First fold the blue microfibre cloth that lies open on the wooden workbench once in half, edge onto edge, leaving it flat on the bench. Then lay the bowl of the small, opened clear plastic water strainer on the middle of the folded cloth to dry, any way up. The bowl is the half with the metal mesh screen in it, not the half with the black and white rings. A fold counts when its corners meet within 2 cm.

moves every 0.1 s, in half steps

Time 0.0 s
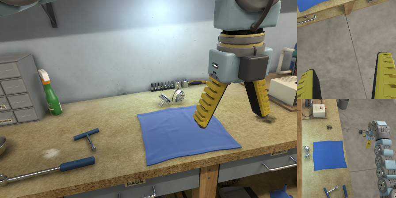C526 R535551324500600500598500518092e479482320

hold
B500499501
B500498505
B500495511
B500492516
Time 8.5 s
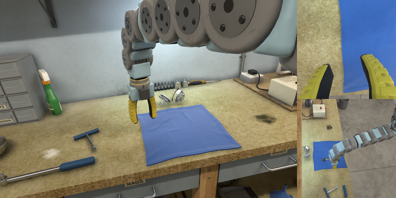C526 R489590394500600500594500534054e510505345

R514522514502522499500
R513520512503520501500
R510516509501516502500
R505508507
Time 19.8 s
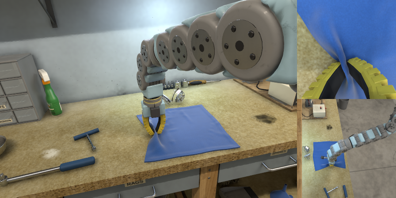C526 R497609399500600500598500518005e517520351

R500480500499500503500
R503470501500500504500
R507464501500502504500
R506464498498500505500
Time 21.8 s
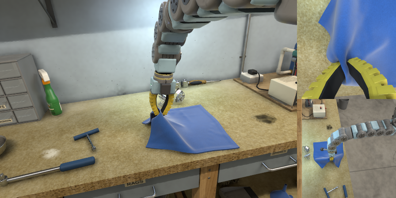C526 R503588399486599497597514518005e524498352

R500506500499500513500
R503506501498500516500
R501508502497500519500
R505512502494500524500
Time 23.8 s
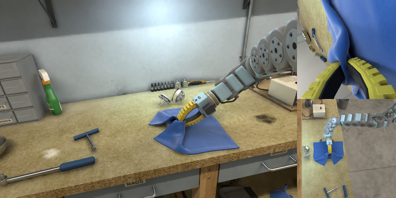C526 R524602404416552484551586509005e580535368

hold
hold
hold
hold
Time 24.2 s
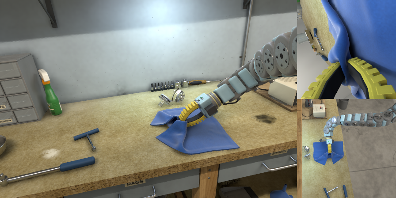C526 R525603404415550484549587509005e581537368

hold
R513502501
R527502504
R537502507
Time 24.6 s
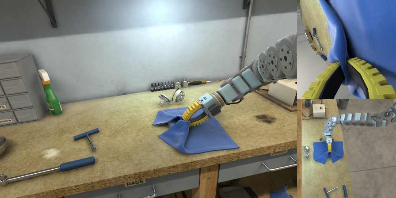C526 R529603404415550484549587509005e584538368

R538500509501500497500
R545502510
R547504509
R551506508
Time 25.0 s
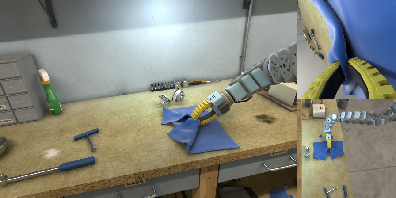C526 R538603406416551484551586510005e592540368

R546504507499502498500
R544502508
R540504508
R535502507502500499500
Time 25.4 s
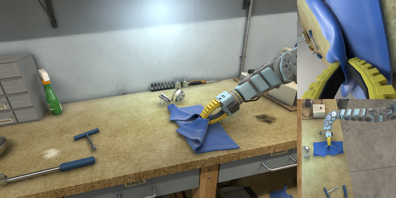C526 R548604408416552485551585509005e601541369

R528500506
R514500503
R510498503
R500498500499498498500
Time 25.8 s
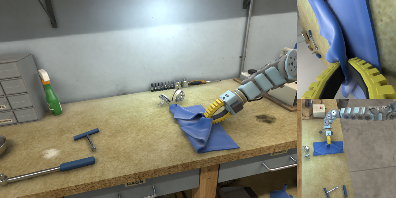C526 R551604408416553485552585510005e605540369

hold
R498500501500500500500
hold
R500500500
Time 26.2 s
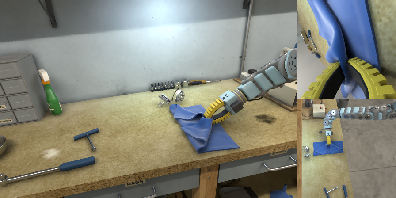C526 R551604408417553485552585510005e605540370

R501498502500500500511
R498496501
R496494500500500500518
R493490499e479486502
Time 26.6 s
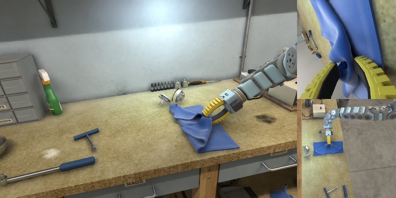C526 R550603409417553485552585510030e604538370

R492490497500500500512
R492492497
R493494499
R497496499
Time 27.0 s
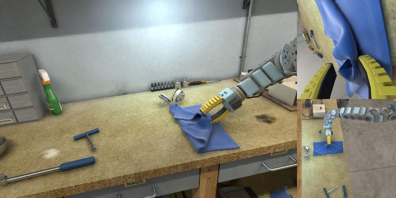C526 R549601408417553485552585510043e601535371

hold
R509496501499500498500
R520492503500500496500
R528486506502500495500
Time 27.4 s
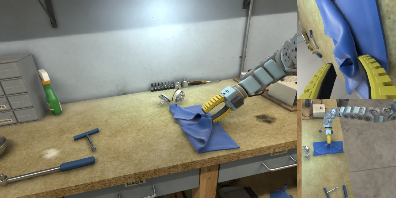C526 R552600409418555485554584510043e601533371

R533484506501500493500
R537480507502498488500
R540476508502498484500e497450508
R538474509501500482500e493432516
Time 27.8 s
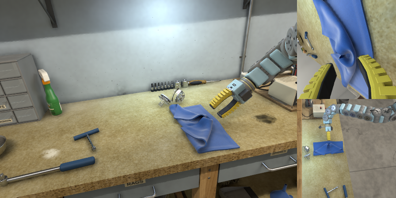C526 R560596410422562486561579511043e602525372

R533474508501500482500
R528478506502498484500
R522484502502498488500e494470502
R515492500501498493500
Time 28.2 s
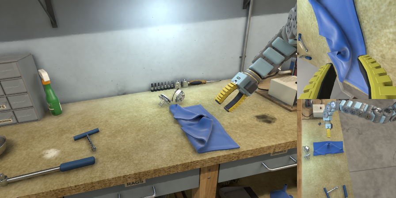C526 R566591411430570488569571513043e600515373

hold
hold
hold
Re501500502
R500492500e500492500
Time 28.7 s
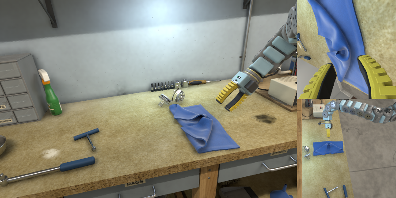C526 R567591411430571487569571513043e600515373

R500480500e500478500
R498470501e500468500
R498470501e500470500
R500484500
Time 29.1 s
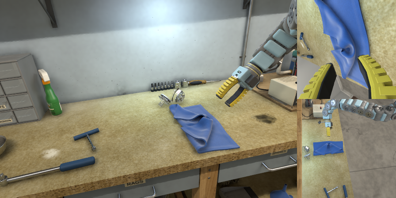C526 R566585411430571487569571513043e600509373

R502496499
hold
hold
hold
hold
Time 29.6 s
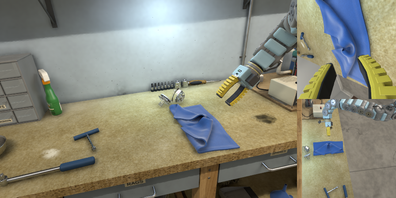C526 R567585411430571487569571513043e600508373

B503499499
B510495495
B519489489
B529484483
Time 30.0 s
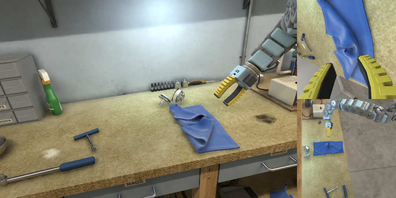C526 R563585411430571489570571512043e597508372

B537481478
B544478474
B551476471
B556475469
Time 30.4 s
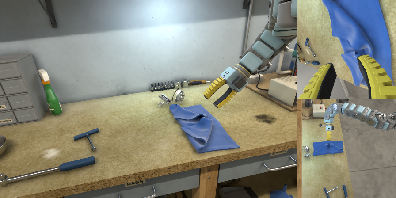C526 R552585409429571495570571506043e584508368

B559474467
B561476466
B562478466
B560479467
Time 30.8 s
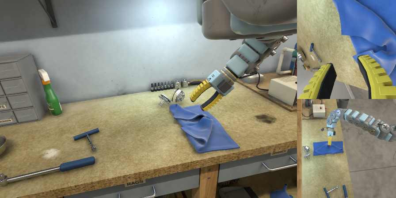C526 R538585406429571502571571499043e565508362

B556482469
B551486472
B545489475
B538491480
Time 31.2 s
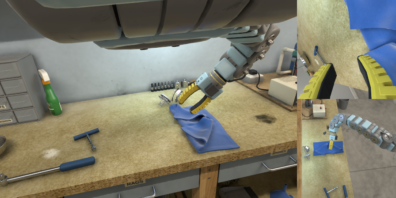C526 R528585402430571508570571493043e550508356

B529494485
B519496490
B509498495
hold
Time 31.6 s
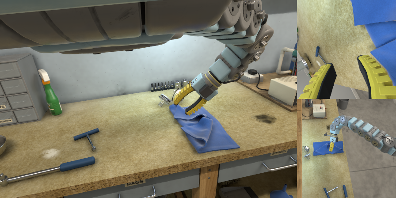C526 R524585401430571510570571491043e544508354

hold
hold
hold
R499502498499498493500
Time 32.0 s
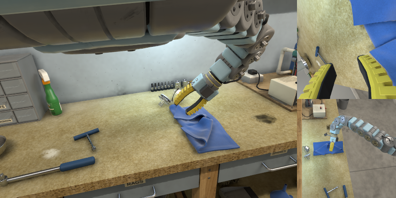C526 R524585401430571509571570491043e544508354

R496502498500498484503
R490502498499496480500
R491502495498496479492
R492504494498496476500
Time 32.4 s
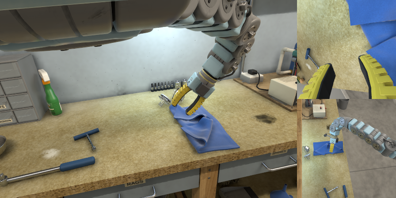C526 R523585401440579508579561492047e535503355

R492506494498496473492e445466507
R490508495497494471500e449454511
R490508495498494470500e451454510
R490506495500494469493
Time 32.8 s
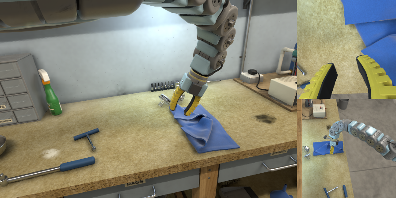C526 R521587399460591505591541495038e524495356

R489506496499494467497
R492510494496494464500e424492496
R496512493498494463500e432482500
R495510491498494463500e446470504
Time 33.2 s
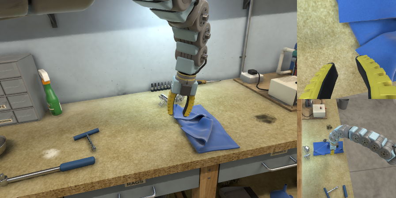C526 R520589398484599502599516499037e510492356

R492508496499494462497e451468507
R493510495499494462507e449482504
R493506498499494462500e443494501
R496508495500494463500
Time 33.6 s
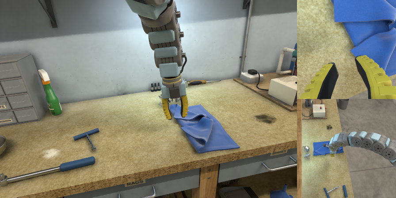C526 R518591397512599501599488504035e499487357

R495508494500494463507
R493510495503494463500
R495512497503494463500
R497512497504494465500
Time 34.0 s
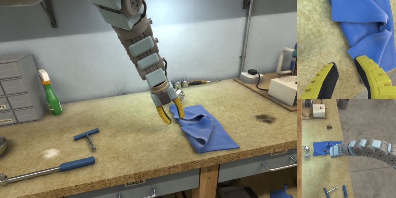C526 R517593396538593504592462508034e485491356

R499512496506496464507
R498514494504496465500
R496514495504494465500e421560480
R499514496504494465500
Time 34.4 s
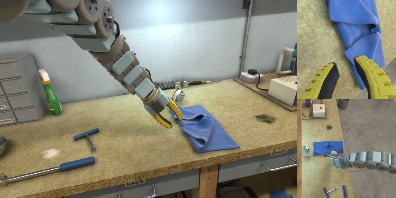C526 R516596395560580509579440509032e468502352

R497514497504494468507e443558485
R500514497504496471500
R499510498504496473500
R497510497504496473500
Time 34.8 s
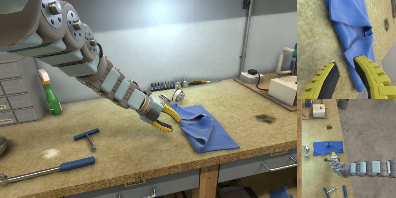C526 R516599395575565513564424510030e457514348

R499512493503496476500
R498512494503496479500
R499510496501498483500
R499506498501498489500
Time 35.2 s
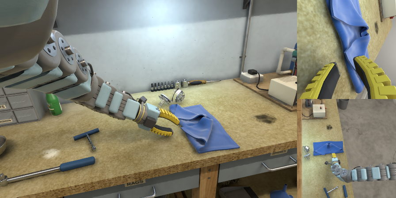C526 R515601394583554516553416510030e451526344

hold
R499502498500500500500
hold
R501500502
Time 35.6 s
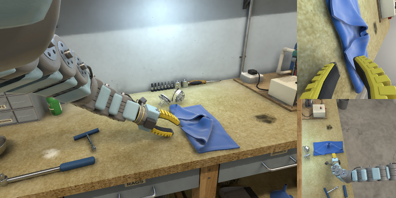C526 R515601394583553516552415510030e451528343

R508506504498500507500
R514512507497500515500
R518512509495500519500
R519510507495500519500
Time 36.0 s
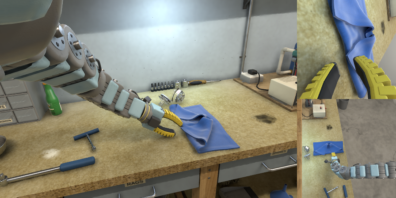C526 R518604395578562514560421512030e455524347

R522508508497500515500
R522504505499500511500
R521502503
R518502503
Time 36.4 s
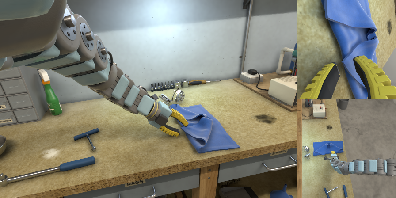C526 R523605396573567514566425512030e462520350

R517502504
R515500503
hold
hold
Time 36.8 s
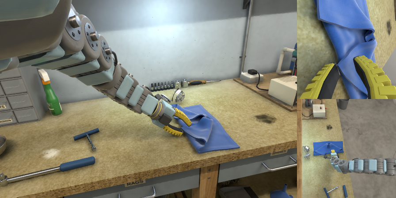C526 R526605397573567514566426512030e464521350

hold
hold
R504500505
R508500506500500497500
R511498507500500494500
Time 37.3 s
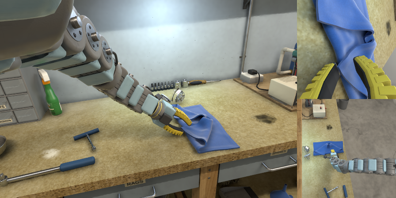C526 R527605398574566514565425512030e465521350

R508498504502500496500
hold
R501498502
hold
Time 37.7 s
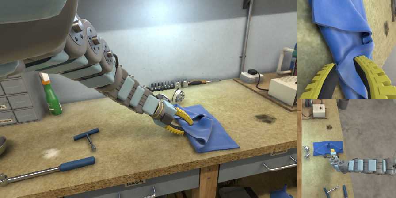C526 R528604398575565514564424512030e465523350

R501500502
R501500502499500498490
hold
R503498500500500500482
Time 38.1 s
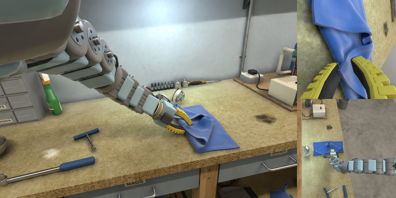C526 R528604398575564514563423512021e465523350

R503498500
R500498500
R498498501500500500495
R500498500502500499495
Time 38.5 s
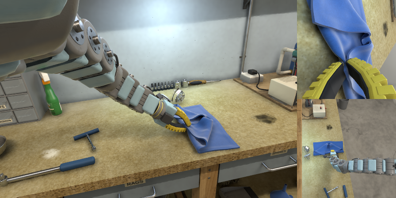C526 R528604398575564514563423512003e465522350

hold
R500500500500500500500
hold
hold
hold
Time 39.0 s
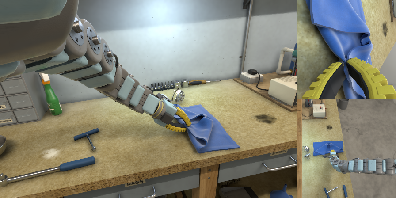C526 R528604398575564514563423512003e465523350

hold
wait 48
Re499508493
hold
R500504497e497516487
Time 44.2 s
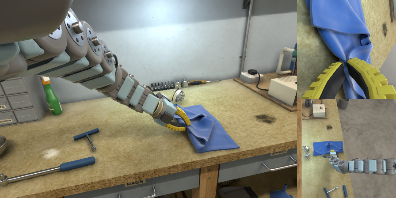C526 R528603399575564514563423512003e465523350

Re494518484
Re496514485
Re497512487
Re498514488
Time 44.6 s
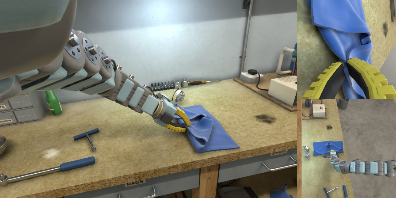C526 R528604398575564514563424512003e464527347

Re500518487
Re501516486
Re502516487
R498500501e501516489
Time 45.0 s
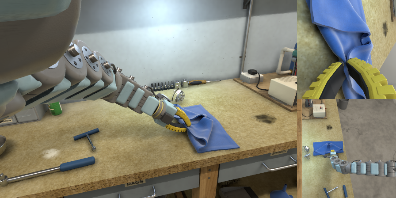C526 R528604398575564514563423512003e464530344

Re502516487
Re502518487
Re502518487
Re505518488
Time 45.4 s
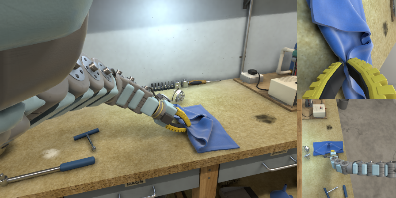C526 R528604398575564514563423512003e465533342

Re508516488
Re508518488
Re511518488
Re514518488
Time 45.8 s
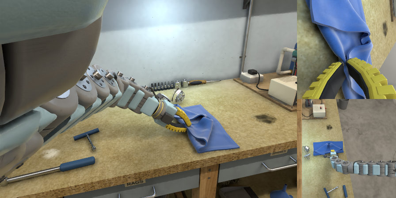C526 R528604398575564514563423512003e467537339

Re514518488
Re514520488
Re517520489
Re521518490
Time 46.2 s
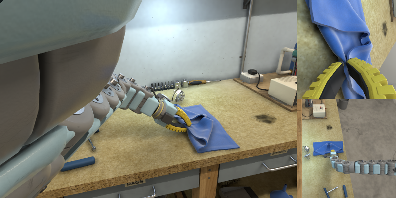C526 R528603398575564514563423512003e470541337

Re524518491
R502502499e526520491
Re526518494
Re529518494
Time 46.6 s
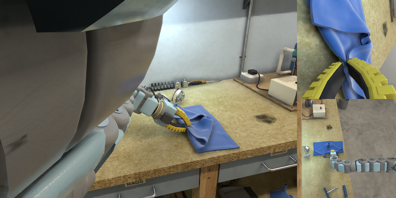C526 R528604398575564514563423512003e475544335

Re527516495
R503500500501500502500e529514497
R506490498502504506500e541506496
R511482491503508510500
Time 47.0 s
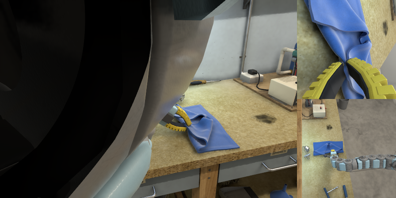C526 R528603398574565514565424511003e483547333

R511476491504510515500e561490498
R514476491504510517500e564492501
R517478489504512517500
R518476487504514520500e555480500
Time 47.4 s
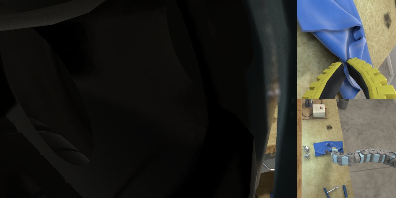C526 R531597395566574511575434502003e497545332

R520480486505516522500
R523484483507516523500
R524484485506518526500
R528486487506518526500
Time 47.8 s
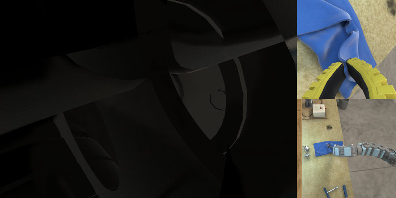C526 R535594391553584508585448489003e511540331

R531488484506518526500
R530490483508518528500
R530490483508518528500
R530490483508518528500
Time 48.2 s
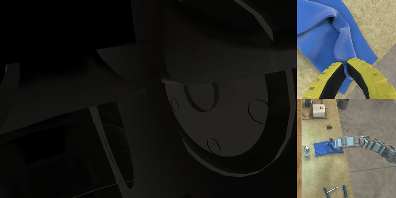C526 R541591387537593507591466476003e525536327

R531492484508520528500
R531494484509520529500
R528498484509518529500
R529502481508518528500
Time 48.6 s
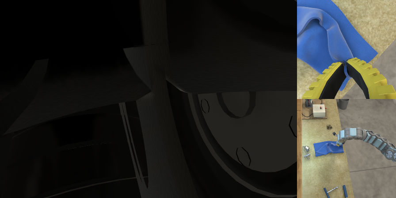C526 R546591384520597509591484463003e538534322

R527506482508518528500
R526510484508516525500
R521512485508516525500
R520516483508516525500
